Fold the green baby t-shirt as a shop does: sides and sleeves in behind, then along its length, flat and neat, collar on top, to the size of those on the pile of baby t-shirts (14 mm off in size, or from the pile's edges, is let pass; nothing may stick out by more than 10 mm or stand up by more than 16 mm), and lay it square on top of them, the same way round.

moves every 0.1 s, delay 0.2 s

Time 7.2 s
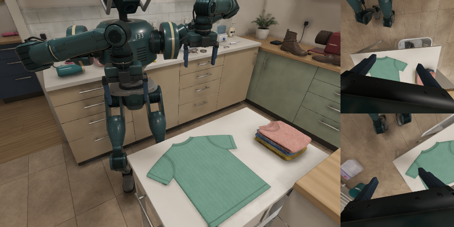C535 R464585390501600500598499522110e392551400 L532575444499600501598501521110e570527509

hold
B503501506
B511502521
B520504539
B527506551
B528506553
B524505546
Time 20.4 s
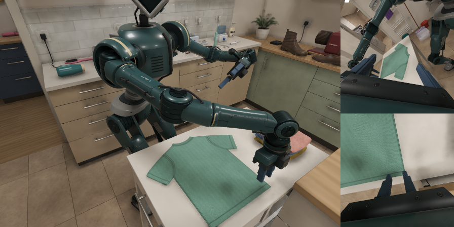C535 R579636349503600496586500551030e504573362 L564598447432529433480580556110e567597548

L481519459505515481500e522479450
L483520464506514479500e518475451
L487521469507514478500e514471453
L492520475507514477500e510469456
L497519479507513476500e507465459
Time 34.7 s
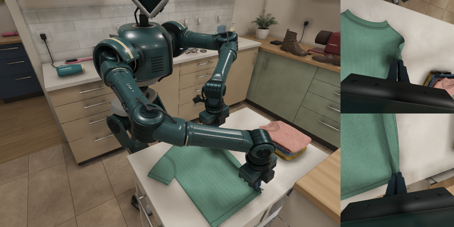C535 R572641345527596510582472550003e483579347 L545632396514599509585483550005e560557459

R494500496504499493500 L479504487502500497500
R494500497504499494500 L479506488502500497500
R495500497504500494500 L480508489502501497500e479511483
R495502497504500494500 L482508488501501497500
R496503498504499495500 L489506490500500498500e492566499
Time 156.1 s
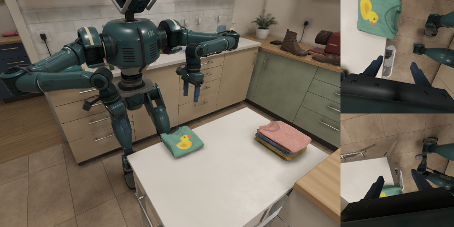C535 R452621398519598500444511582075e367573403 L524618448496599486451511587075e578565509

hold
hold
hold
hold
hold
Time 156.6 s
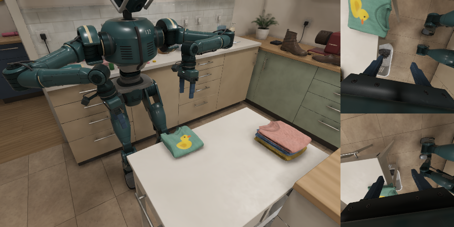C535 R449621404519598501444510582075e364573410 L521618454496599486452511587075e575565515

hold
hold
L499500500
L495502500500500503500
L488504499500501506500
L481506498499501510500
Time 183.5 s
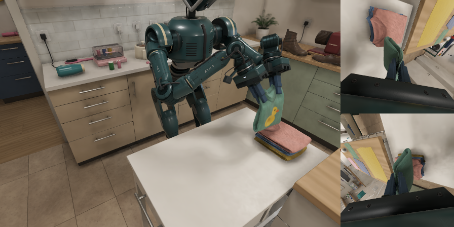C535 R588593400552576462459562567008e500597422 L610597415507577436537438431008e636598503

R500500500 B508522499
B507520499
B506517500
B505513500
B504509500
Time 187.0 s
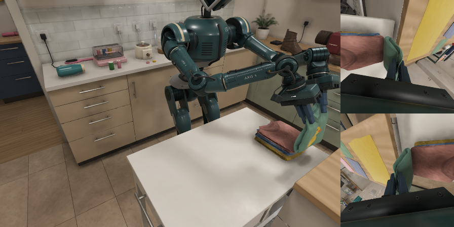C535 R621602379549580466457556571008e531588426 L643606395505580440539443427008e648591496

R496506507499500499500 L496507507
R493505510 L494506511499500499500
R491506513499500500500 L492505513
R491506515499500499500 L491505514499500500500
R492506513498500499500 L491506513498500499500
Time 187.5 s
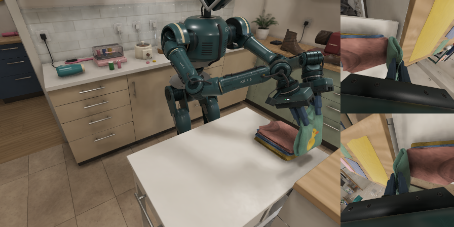C535 R619605382550579465457557570008e528593426 L641610398505579439539443428008e649595499

R493506511498500499500 L493507512497500499500
R493507510498500499500 L494507510497500499500
R493508509497500498500 L495507508497500498500
R494507508496500498500 L494507508497500498500
R495507507497500498500 L494507508497500498500
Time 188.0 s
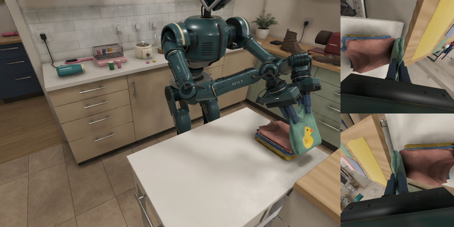C535 R615609389551577462459561568008e521599427 L637613405507577436538439430008e651601505

R495507507497500498500 L495508507496500498500
R495507507496500497500 L495507506495500497500
R495508506495500497500 L495507506495500497500
R496508506495500497500 L496507506495500497500
R496508505495500497500 L497507505495500497500
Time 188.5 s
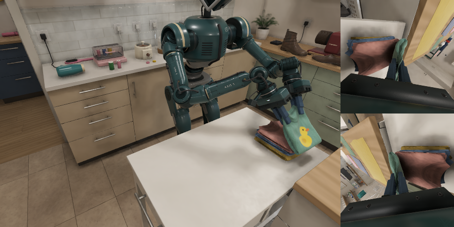C535 R612613393554572456462568563008e515605429 L634617409510571431534432435008e652607511

R496507505495500497500 L496507505495500497500
R497507505495500497500 L496507505495500497500
R497507505495500497500 L497507504494500497500
R497507504495500497500 L497507504494500497500
R498506504494499496500 L497506504495500497500
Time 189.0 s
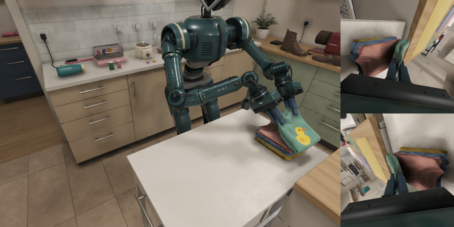C535 R610617395558564449466575556008e509611432 L632621411514564424530424442008e652612517

R498506503495500497500 L498506503495500497500
R498506503495500497500 L498507503495499498500
R498506503495500497500 L498506503495499498500
R498505503496500497500 L498505502496500497500
R499502502497500498500
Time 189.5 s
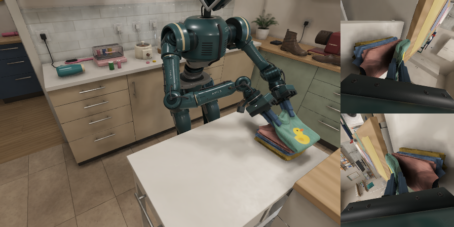C535 R609621398562555443470583547008e503616436 L630625414517554418526417451008e651617523

hold
L500500500499500500500
R500500499
hold
hold
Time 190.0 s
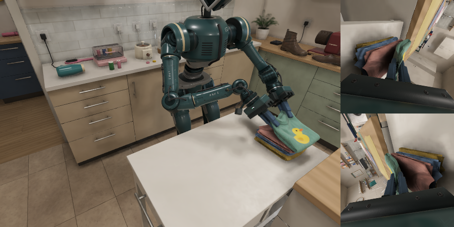C535 R608622398563551442472585544008e502617437 L630626414518551416524415453008e650618525

hold
R500501501499500499500 L500500501499500499500
R499502501498500498500 L499501502498500499500
R498503502497500498500 L499503502497500498500
R498503502496500498500 L498504502496500498500
R498504503495500497500 L498504503496500498500
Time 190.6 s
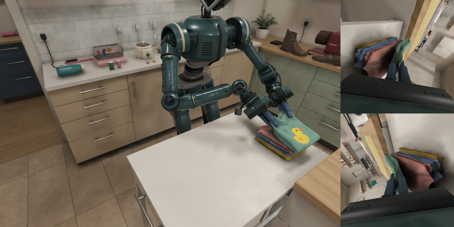C535 R608622398564549441473586543008e501618438 L630626414519549415523414455008e650619526

R498504503495500497500 L498504503495500497500
R498505503495500497500 L498504503495500497500
R498505503495500497500 L498505503494500497500
R498505503494499496500 L499505504494500497500
R498504503494499496500 L499505504495500497500
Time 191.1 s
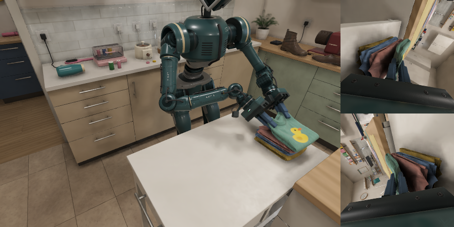C535 R607624400565542437477590536008e499621440 L629628416521542412519410462008e648622530

R498505503495500497500 L498504503495499497500
R498504503495500497500 L498504503495499497500
R498504504496500497500 L498504503496500497500
R498503504496500498500 L498503503496500497500
R498502503496500498500 L498504503496500498500
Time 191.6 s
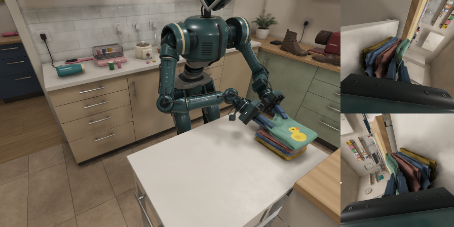C535 R606627401568531434482595526008e495625446 L628631418523531408514405472008e645626535

R498503502496500498500 L498503503496500498500
R499502501497500498500 L499502502
R499502501498500498500 L499501501498500499500
hold
hold
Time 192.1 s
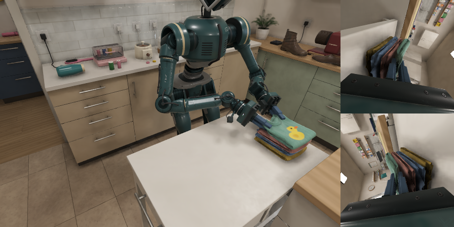C535 R605628403569525432485597521008e493627448 L627633419524525406510403477008e643628538

R500501501
hold
R500500501500500500506 L500500500500500500506
R500499500 L501498500
R500498500500500500508 L501496500500500500509
R501496499 L501495500
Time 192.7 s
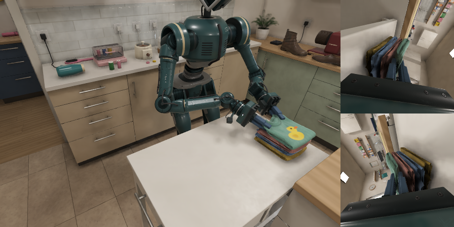C535 R605628403569523432486597520011e493627449 L627633419524524406510403478012e642629539

R501496499500500500507 L500496499500500500506
R501495499 L500496499
R500496499500500500504 L500496499500500500504
R500496499 L501496499
hold
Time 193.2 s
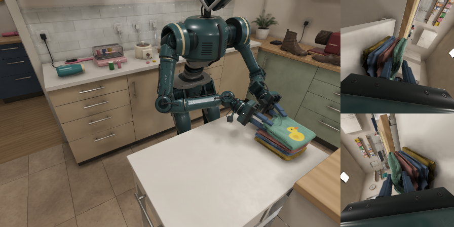C535 R605627403569523432486597520026e493627448 L627631419524524406510403478027e643628538

R499498501 L500499502
R498499503 L499499504
R496500504 L498500505
R495500504 L498500506
R494499504 L498500508
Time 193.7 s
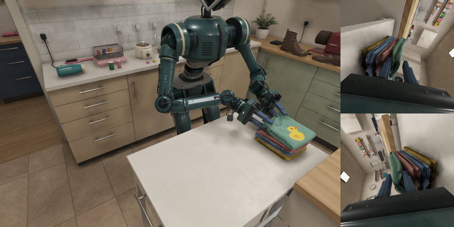C535 R605625403569523432486597519030e493627448 L627630419524524406510403478031e643628538

R494499505 L499500508
R494500506 L498500508
R493500507 L498500509
R493500507 L497500510
R493500507 L497500510
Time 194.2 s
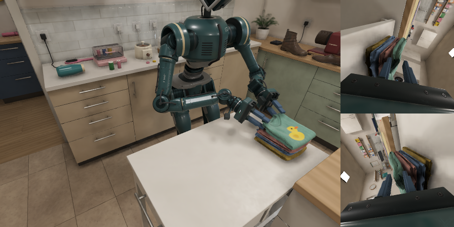C535 R602625406569523432486597519030e489627450 L626629424524524406510403478031e644628542

R493500507 L498500509e503499507
R493500507 L498500509e503499507
R493499506 L497500509e501500508
R493500506 L497500510e500500508
R493500506 L498500509e500500508
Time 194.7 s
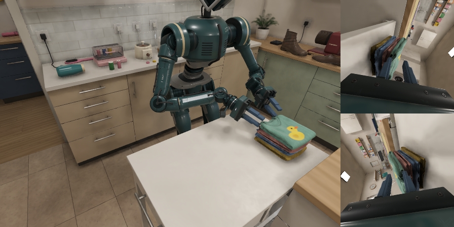C535 R598625410569523432486597519030e486628451 L625629428524524406510403478031e645628545

R494500506 L498500508e500500507
R495499506 L498500507e500500506
R495500505 L498500507e500500505
R495500504 L499500506e500500505
R496500503 L499500504e500500504
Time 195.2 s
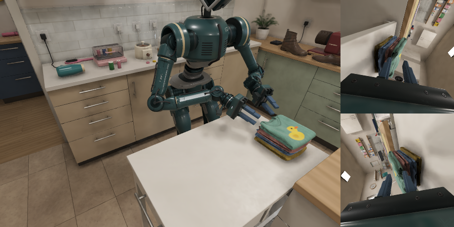C535 R595625413569523432486597519030e483628453 L623629433524524406510403478031e645628549

L499500502e500500502
hold
hold
hold
R500498501502500501515 L500498501501500501514
R499495501503500502500 L499495502502500501500
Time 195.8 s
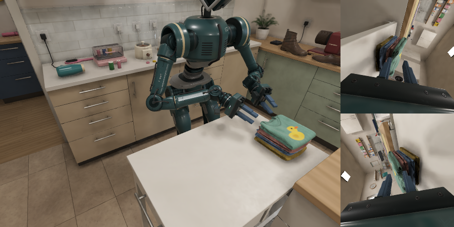C535 R593625414569523432486597519030e481628454 L623629435524524406510403478031e645628551

R499492501503500502500 L499493502503500502500
R499491501504501502500 L499492501504500502500
R499489501505501503500 L500489501504500503500
R500487501505500504500 L499488502505500503500
R500486500506500504500 L499486501506500503500
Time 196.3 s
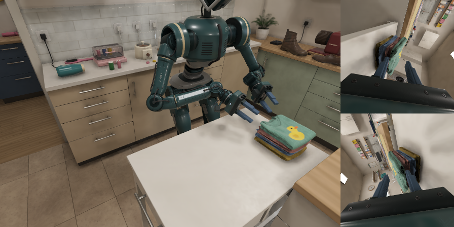C535 R593622415568529433484596524045e483626451 L622627436523529407512404474045e646627549

R500485500507500504500 L499485500507500504500
R500483499508500505500 L500483500508500505500
R501481498509500505500 L501482499509500505500
R502480496510501506500 L502480496510500506500
R504479494511500507500 L503479494510500506500
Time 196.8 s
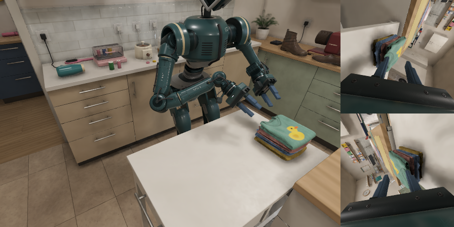C535 R593613415565543438476590537045e490621443 L622618436521543412520410461045e651623539

R505478492511500507500 L504479493511501506500
R505478491510500506500 L505479493511501506500
R505479491510500506500 L505479492510500506500
R505480491510500506500 L504479492510500506500
R505481491509500506500 L504481492509500505500
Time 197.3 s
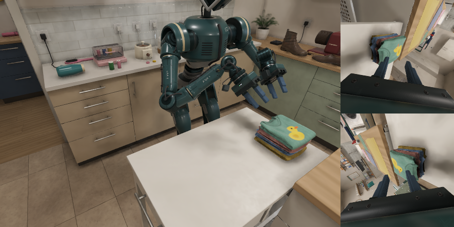C535 R595602412559562448467577554045e504612433 L625606433515561422529422445045e653614522

R505482492508501505500 L505483492508500504500
R504484492507501504500 L505485492507500504500
R504486492506500503500 L504486493506500504500
R504488493505500503500 L503488493505500503500
R504490493504500503500 L504490494504500502500
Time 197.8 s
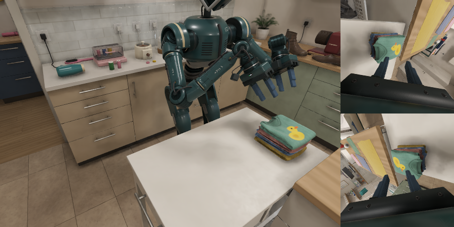C535 R597593408553573458461566565045e513605428 L627597429510572432535433434045e653606512

R504492495503500502500 L504491495504500502500
R503494496503500501500 L503493496503500502500
R501496498 L501497498
L500499499
R500500500
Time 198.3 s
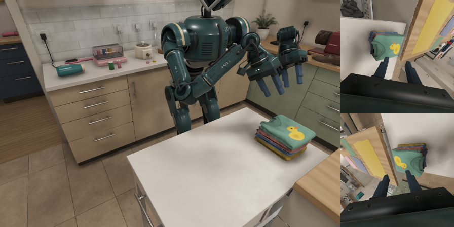C535 R599588405550578464458559569045e518599426 L628592426506578438538441429045e652600506

hold
hold
hold
hold
hold
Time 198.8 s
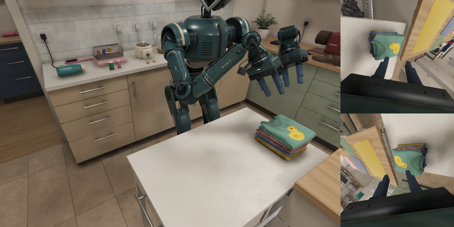C535 R599587404550579464458559569045e518598426 L628592425506578438538441429045e652600505

hold
hold
hold
hold
hold
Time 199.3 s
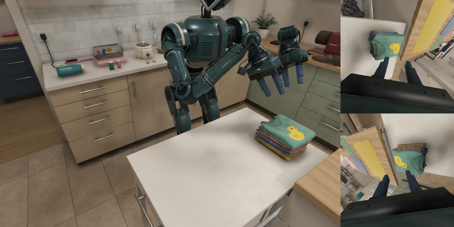C535 R599587404550579464458559569045e518598426 L628592425506578438538441429045e652600505

done
